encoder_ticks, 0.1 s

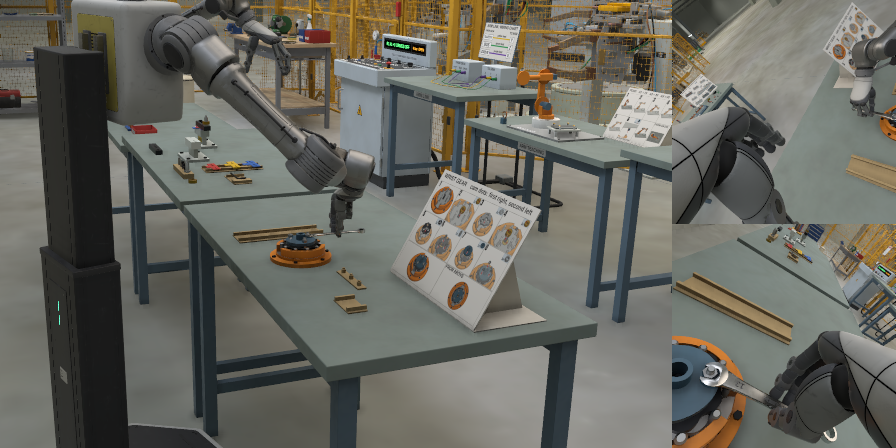R joints 25 46 -49 103 64 -49 -20, 547 -188 67, -6 4 -100, 45 89 1, 8, tips 16 38 134, 26 62 136, 7 63 135, -11 47 60. L joints 49 64 -26 128 82 -79 17, 568 211 467, 0 0 -100, -64 77 0, 104, tips 9 10 133, 25 -112 135, 6 -113 135, -11 -113 131. Torso joints 939. Base. Camera -840 -1970 743, 59 76 -28, 79 -61 2
2329,2574,1492,3215,2780,1494,1821,8,16,38,134,26,62,136,7,63,135,-11,47,60,2602,2779,1754,3509,2983,1149,2239,104,9,10,133,25,-112,135,6,-113,135,-11,-113,131,939,0,0,2048

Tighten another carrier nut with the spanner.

2239,2571,1541,3268,2604,1511,2016,0,10,58,127,24,52,132,7,55,131,-11,46,60,2602,2779,1754,3509,2982,1148,2239,104,9,10,133,25,-112,135,6,-113,135,-11,-113,131,939,0,0,2048
